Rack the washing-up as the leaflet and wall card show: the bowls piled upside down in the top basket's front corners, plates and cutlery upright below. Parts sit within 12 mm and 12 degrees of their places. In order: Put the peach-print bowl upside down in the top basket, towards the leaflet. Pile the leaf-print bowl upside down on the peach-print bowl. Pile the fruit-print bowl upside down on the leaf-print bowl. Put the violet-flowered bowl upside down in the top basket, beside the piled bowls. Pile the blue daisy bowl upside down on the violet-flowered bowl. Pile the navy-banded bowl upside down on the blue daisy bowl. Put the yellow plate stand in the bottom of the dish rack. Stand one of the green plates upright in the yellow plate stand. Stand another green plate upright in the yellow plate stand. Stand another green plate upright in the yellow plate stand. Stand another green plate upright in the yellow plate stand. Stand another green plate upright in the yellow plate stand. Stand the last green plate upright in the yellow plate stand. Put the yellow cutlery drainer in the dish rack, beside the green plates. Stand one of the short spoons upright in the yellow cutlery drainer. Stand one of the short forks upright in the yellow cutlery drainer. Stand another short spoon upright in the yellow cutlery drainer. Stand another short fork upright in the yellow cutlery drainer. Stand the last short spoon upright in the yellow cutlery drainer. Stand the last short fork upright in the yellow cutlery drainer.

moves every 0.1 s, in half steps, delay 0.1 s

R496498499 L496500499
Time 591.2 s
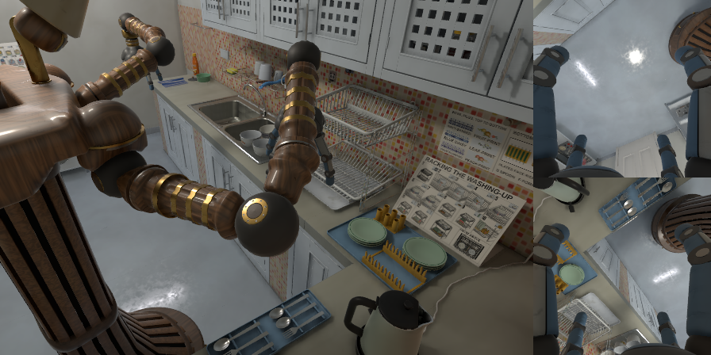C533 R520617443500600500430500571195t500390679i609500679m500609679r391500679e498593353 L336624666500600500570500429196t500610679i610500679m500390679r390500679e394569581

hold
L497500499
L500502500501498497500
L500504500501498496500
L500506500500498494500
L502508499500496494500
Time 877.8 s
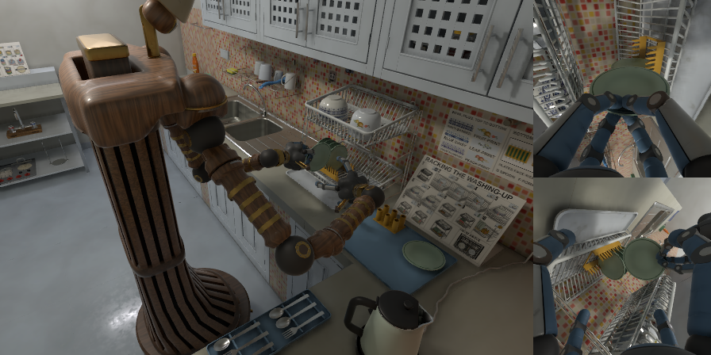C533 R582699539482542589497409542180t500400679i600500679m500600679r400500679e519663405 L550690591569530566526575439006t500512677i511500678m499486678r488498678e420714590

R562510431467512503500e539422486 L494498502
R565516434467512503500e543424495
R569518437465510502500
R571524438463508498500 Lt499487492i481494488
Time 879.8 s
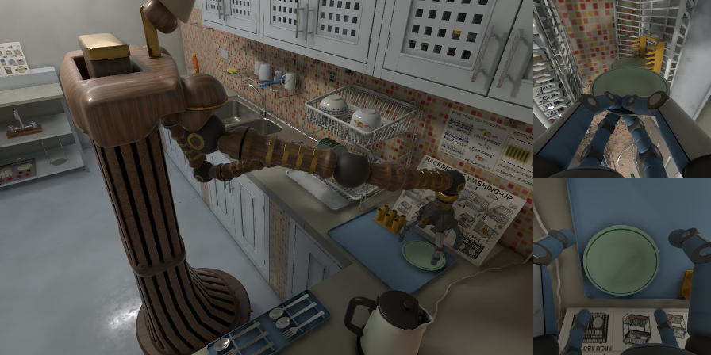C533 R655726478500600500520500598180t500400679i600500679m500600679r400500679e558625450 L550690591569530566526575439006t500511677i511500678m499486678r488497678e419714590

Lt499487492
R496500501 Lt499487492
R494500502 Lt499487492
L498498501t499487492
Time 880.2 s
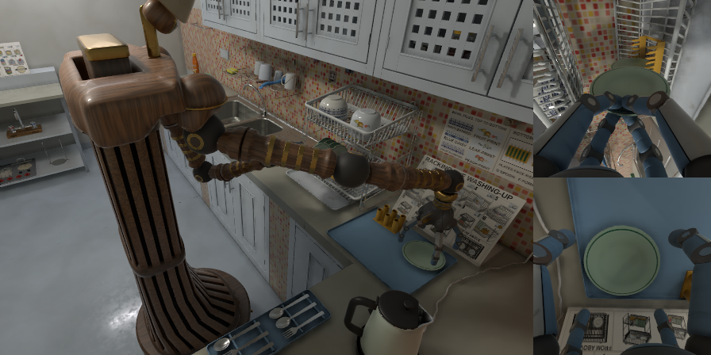C533 R655726478500600500520500598180t500400679i600500679m500600679r400500679e558625450 L550690591569530566526575439006t500511677i511500678m499486678r488497678e419714590

Lt499487492
Lt499487492i481492487
R496496499 Lt498487492
L499498503t498487492
R496514499 L517500517t498487492i481491488
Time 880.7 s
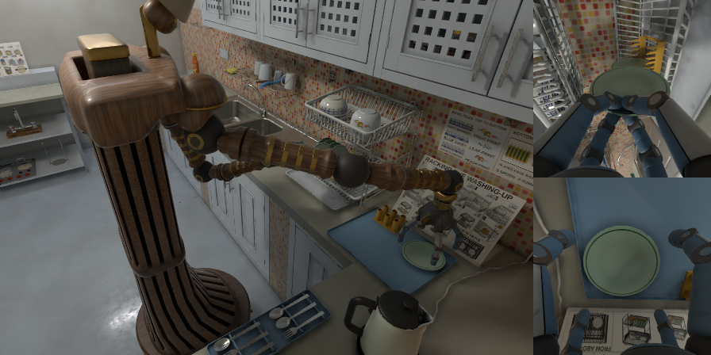C533 R655726478500600500520500598180t500400679i600500679m500600679r400500679e558625450 L550690591569530566526575439006t500511677i511500678m499486678r488497678e419714590

R496538499 L543504537499498498500t498487492
R494554500 L561506550t498487492m507518489
R493554498500502500500 L563504551t498487492
R492538496 L562504548500500500500t498487492m507517489r522507485
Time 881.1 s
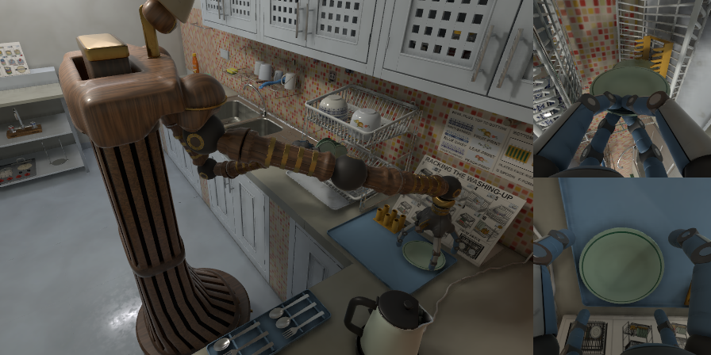C533 R654736478499600500520500598180t500400679i600500679m500600679r400500679e557633455 L561692599568530567527575439006t500511677i511499678m499486678r488497678e428710596

R492522496 L559504545t498487492e548470534
R495508498 L557508545499500498500t498487492e546470532
R492502503t500502500i499500500 L559510545499500498500t498487492
Rt500506500i495500500m500496500r504500500 L550514539t498487492
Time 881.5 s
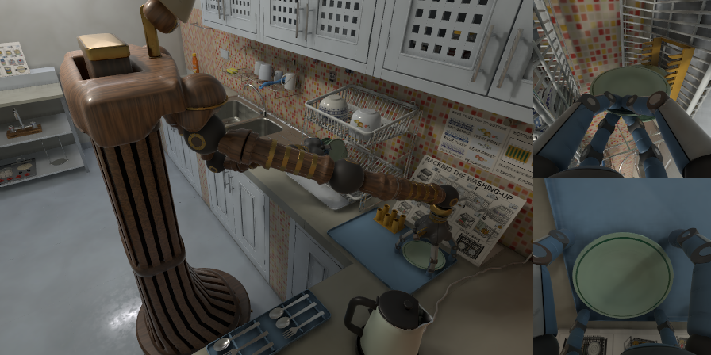C533 R654741478500600500521500598180t500400679i600500679m500600679r400500679e557635457 L575694610567530568528575440006t500511677i511499678m499485678r488497678e438703602

R494496500 L538518529t498487492i481490487
Ri495500500m500496500r504500500 L527524522t498487492
R494496500t500502500i495500500m500496500r504500500 L521530516t498487492m507517490
Ri495500500m500496500r504500500 L512528510t498487492
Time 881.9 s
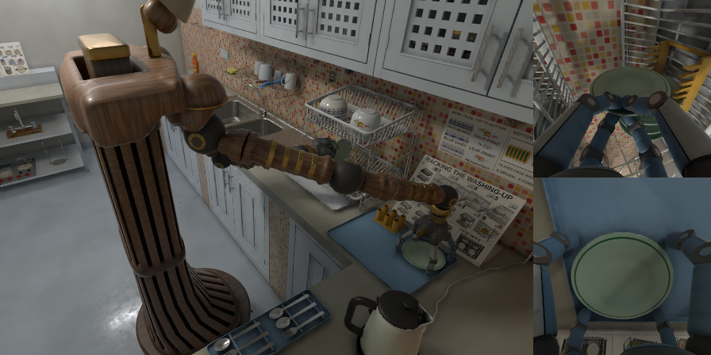C533 R654741478500600500521500598170t500406679i595500679m500596679r404500679e557635457 L584699616567530568528575440006t500511677i511499678m499485678r488497678e441701604

R494496500t500502500i495500500m500496500r504500500 L502526506t498487492
Rt500502500i495500500m500496500r504500500 L496526499t498488492
R494496500t500503500i495500500m500496500r504500500 L494526500500500500500t498488492i481491488
Rt500503500i495500500m500496500r504500500 L491526499t498488492r523507485e499500503
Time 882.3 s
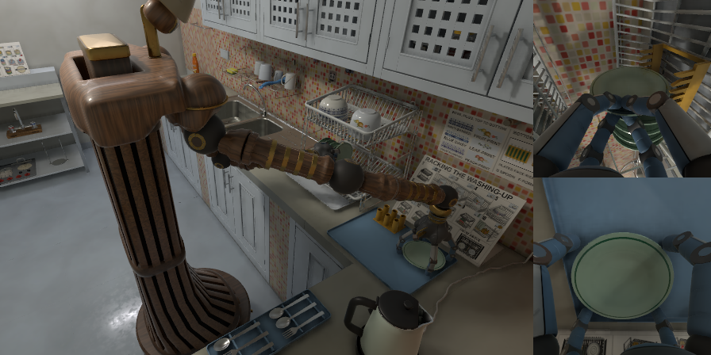C533 R654741478500600500521500598163t500408679i589500679m500591679r409500679e557635457 L585705617567530568528575440006t500511677i511499678m499485678r488497678e440702603

Rt500503500i495500500m500496500r505500500 L490524495t498488492m508517490
Rt500503500i500501500m500501500r500501500 L490516497t498488492
Rt500503500i501500500m500501500 Lt498488492
Rt500504500 Lt498488492m508516490
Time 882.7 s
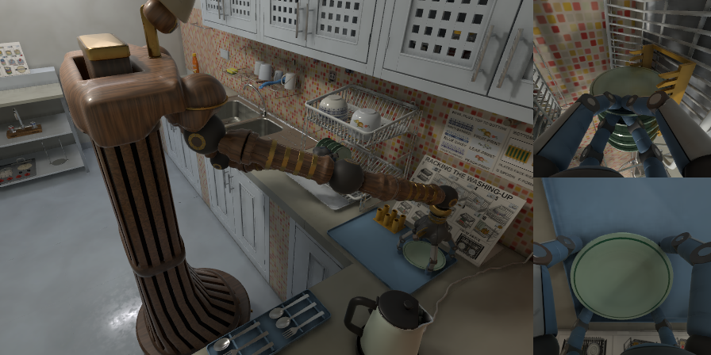C533 R654741478500600500521500598158t500412679i587500679m500590679r410500679e557635457 L584710616567530568528575440006t500511677i511499678m499485678r488497678e439703603

Lt498488492
Rt500499500i498500500m500498500r501500500 Lt498488492
Rt500505500i488500501m500488501r511500501 Lt498488493
R494494500t500512501i478500501m500478501r521500501 Lt498488493
R493492498t500517500i473500500m500474500r527500500 Lt498488493
Lt498488492
Rt500516500m500476500 Lt498488492
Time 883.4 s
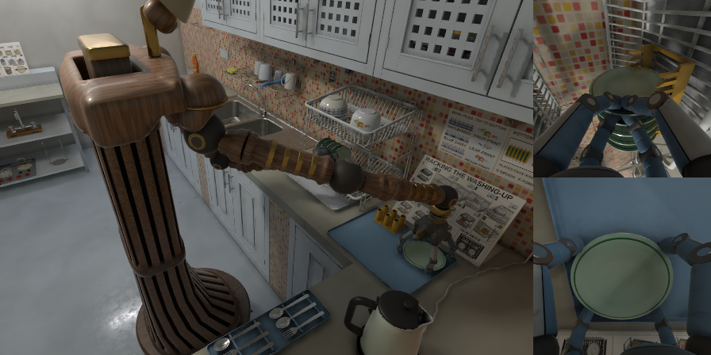C533 R654741477500600500521500598153t500414679i585499679m500587679r412500679e557635456 L584710616567530568528575440006t500511677i511499678m499485678r488497678e439703603

Lt498488492
Lt498488493
R494492500 Lt499491495i486496492m504512494r516504490
R494482502 Lt500497499i496498498m502504499r505502498
R494464502 L498498501t500501500i501500500m500499500r499500500
R490440502e504462477 Lt500501500i501500500m500499500r499500500
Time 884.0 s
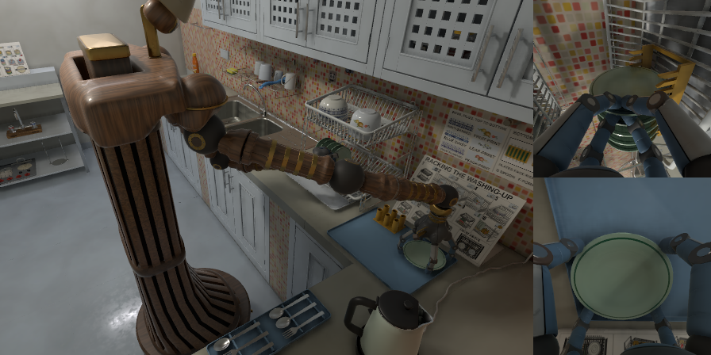C533 R654739478500600500521500598153t500414679i585499679m500587679r412500679e557633454 L584710616567530568528575439008t500512678i511499678m498484679r487497679e439703603

R484422502504498499500e503448456 L498496501t500502499i502500499m501498499r498500499
R470422511511496500500e493454441 L497494497t500502499i503499499m501498499r498501499
R456434526520494501500e484470431 L494494494t500506500i508500500m502495500r494501500
R438452542528492501500e476486422 L486492486t500508501i509500501m502494500r494502500
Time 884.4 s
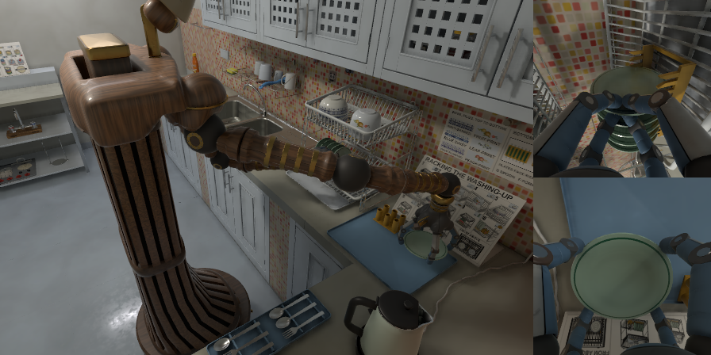C533 R650724480500600505519495598153t500414679i585499679m500587679r412500679e555621437 L584710616567530568528575440013t500514677i514499678m498482678r485497678e439703603

R427462550532488501500e466500419 L475488479t500506502i507501501r495502501
R419466557536488500500e463518422 L460482466m501498500
R417468558539488501500e459528428 L446478458500502500500t500502501r498502501
R416466556539488501500e455536434 L434472452500504500500t500501500i501500500
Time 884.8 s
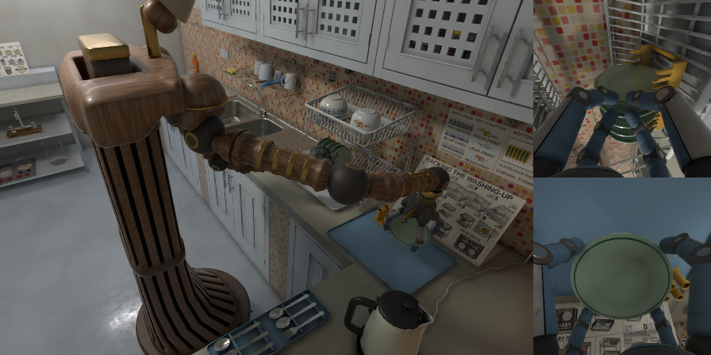C533 R634716492500596528511472595153t500414679i585499679m500587679r412500679e546621417 L578707609567530567527575439025t500521679i521500679m500477678r479499679e434706600

R417466558539488501500e456544444 L423468453500506500500t500502500i502500500r497501500
R419466559539488501500e458550454 L418466455500508500500r498500500
R423468558536486500500e457560463 L415466459499506498500t500502500i502500500m500499500r497500500
R424472560536486500500e455568470 L415466461501506497500
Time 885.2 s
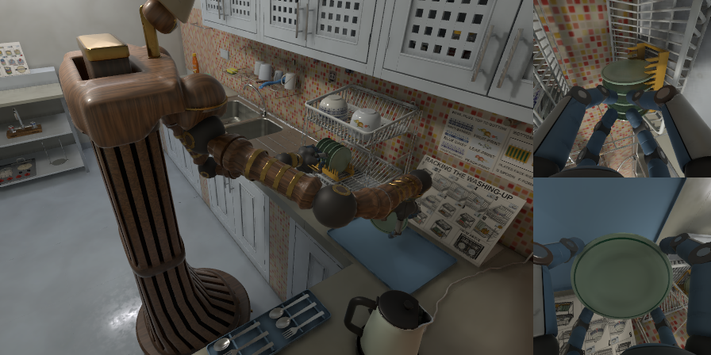C533 R616709505497585553502447585153t500414679i585499679m500587679r412500679e535630405 L561700599571531563523574437027t500523679i523500679m500477678r477500679e418714592

R422476560536488500500e458572479 L415468461502508499500t500502500i502500500m500497500r498500500
R423482564536488500500e459574487 L414468457502508499500
R423484569535486498500e463578497 L413466455502506499500t500502500i503500500r498500500
R427486573533486497500e467580508 L415466454502506499500
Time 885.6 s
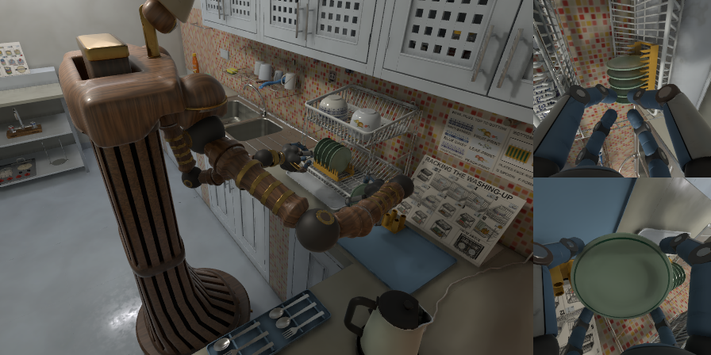C533 R599704519491569572494427568153t500414679i585499679m500587679r412500679e526645400 L543692589576530558519574436031t500525679i525500678m500475678r475500679e399719576

R430486577533486497500e472578517 L418468455499508498500t500502500i503500500m500498500r497500500
R431490580531486497500e475578526 L416468456499508498500t500502500r498500500
R431492580531486497500e476578532 L422470462502506499500
R434492581530486495500e476576539 L454482478
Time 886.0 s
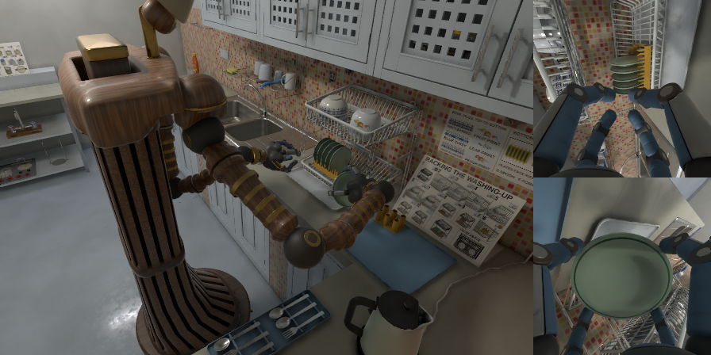C533 R584701537485550585485414548153t500414679i585499679m500587679r412500679e520662405 L525685579579531553515574434035t500527679i528500678m500473678r472500679e379717556

R437492585528488494500r525499500e478574546 L485496495
R438496586528488494500e478574551
R435498585528486494500e477572555
R434494581528486494500e477570559
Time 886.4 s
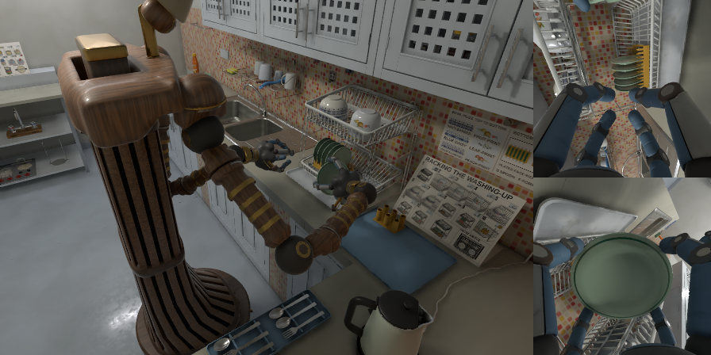C533 R570700556477532592477406526153t500414679i585499679m500587679r412500679e515678416 L522684577579530553515574435036t500528679i528500679m500472678r472500679e378717555

R435492579528488494500e476566564
R436496583528488494500e478562570
R440500586528486494500e481558577
R438498588528486494500e483554583
